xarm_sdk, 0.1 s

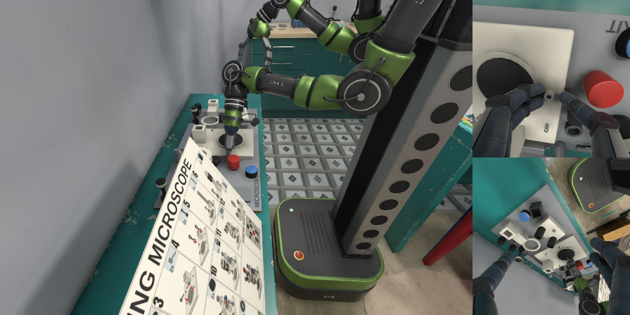R 390 -264 1024, 17 30 -94, -87 49 0, 109, tips 0 -64 145, 12 63 147, -12 63 147. L 465 68 828, 13 -9 -99, 0 100 -9, 21, tips 0 20 146, 12 -18 147, -12 -18 147. Base. Camera 394 696 1279, 6 -78 -62, -100 -6 -2
right.set_servo_cartesian([390.4, -263.6, 1024.3, -180.0, 20.1, -119.0])
right.set_gripper_position(735)
right.move_thumb(0.0, -63.6, 145.3)
right.move_index(11.5, 62.5, 146.7)
right.move_middle(-11.5, 62.5, 146.7)
left.set_servo_cartesian([465.0, 68.5, 827.7, -174.9, 7.5, -179.5])
left.set_gripper_position(140)
left.move_thumb(0.0, 19.7, 146.0)
left.move_index(11.5, -18.4, 147.0)
left.move_middle(-11.5, -18.0, 146.5)
base.move(0.0, 0.0, 0.0)

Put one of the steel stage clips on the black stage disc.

right.set_servo_cartesian([390.4, -263.7, 1024.2, -179.9, 20.1, -119.0])
right.set_gripper_position(739)
right.move_thumb(0.0, -63.9, 145.2)
right.move_index(11.5, 62.8, 146.1)
right.move_middle(-11.5, 62.8, 146.1)
left.set_servo_cartesian([465.0, 68.5, 833.1, -174.9, 7.5, -179.5])
left.set_gripper_position(142)
left.move_thumb(0.0, 19.8, 145.9)
left.move_index(11.5, -19.1, 146.9)
left.move_middle(-11.5, -18.5, 146.5)
base.move(0.0, -0.1, 0.0)
